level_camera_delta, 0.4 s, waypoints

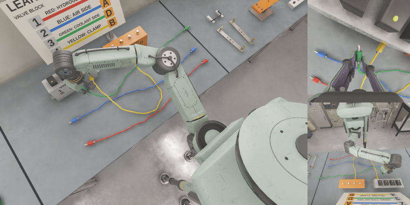R -258 817 344, 2 100 4, 47 -4 88, 17. Base. Camera 902, 7 94 33, 100 -7 0

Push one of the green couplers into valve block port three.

R497513506497536502483
